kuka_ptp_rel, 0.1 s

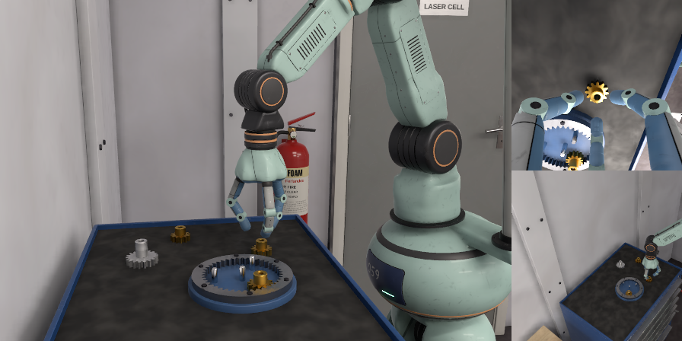R joints -11 11 116 -2 47 -134, 397 77 58, -1 -1 -100, -83 56 1, 40, tips 0 -28 146, 24 14 147, -24 14 147. Torso joints 289. Base. Camera 709 926 364, -33 -92 -22, -94 33 0

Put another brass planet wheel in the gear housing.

PTP_REL {A1 0.00, A2 0.22, A3 0.16, A4 -0.01, A5 -0.39, A6 0.02}
GRIP(37.9)
SET_thumb({thumb_x 0.0, thumb_y 1.6, thumb_z -0.5})
SET_index({index_x -2.8, index_y -2.0, index_z -1.1})
SET_middle({middle_x 3.1, middle_y -1.6, middle_z -1.0})
